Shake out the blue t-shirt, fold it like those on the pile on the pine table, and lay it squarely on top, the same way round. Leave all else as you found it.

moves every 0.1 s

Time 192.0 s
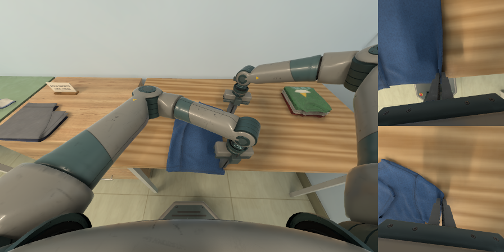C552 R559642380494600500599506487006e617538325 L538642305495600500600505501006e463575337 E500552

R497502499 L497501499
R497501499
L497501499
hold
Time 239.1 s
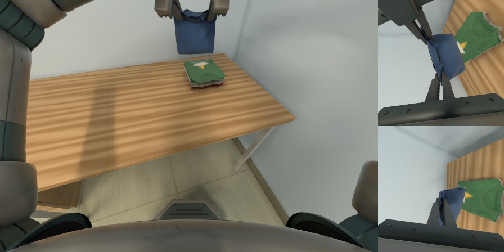C552 R523534432492559580506580441010e592493320 L491534429524556579484583446009e404515330 E500552

R510502525501495500500 L510503519501494500500
R509502524501495500500 L510504519500494500500
R508503524501495500500 L509503518501494500500
R507504523501494500500 L508504518501495500500
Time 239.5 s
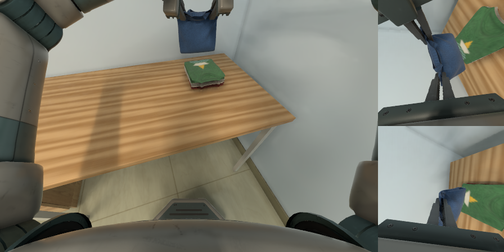C552 R526535441488559580509581442010e592498323 L494535436518556581488583445009e413516333 E500552

R506506523500494500500 L507505518501495500500
R505507523501495500500 L506508518500495500500
R505509523500495501500 L506510517500494500500e525504506
R504512523501495500500 L505513516500494501500
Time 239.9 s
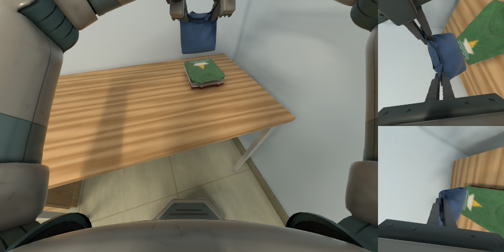C552 R528538449483559579512581442010e591504327 L496538442514556582491583445009e420517335 E500552

R504515523500495500500 L505514516501495501500
R503516522501495500500 L504516516500495500500
R502517521501495500500 L503517516500495500500
R501515518501495500500 L502514513500495500500
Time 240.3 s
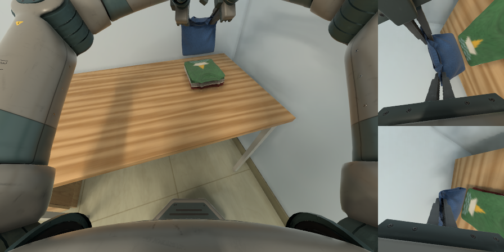C552 R529544456478559578516581443010e589511331 L498544448509556582494583444009e427519337 E500552

R501511513 L502511509
R500506507500498500500 L501506505
hold
hold
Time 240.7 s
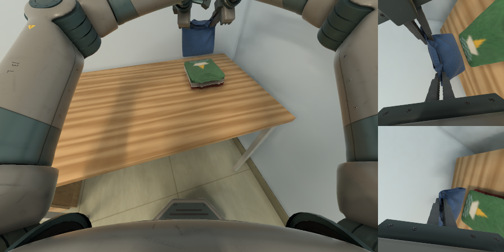C552 R529547459476559577517581444010e587515333 L498546450507556583495583444009e430521338 E500552

hold
hold
hold
hold
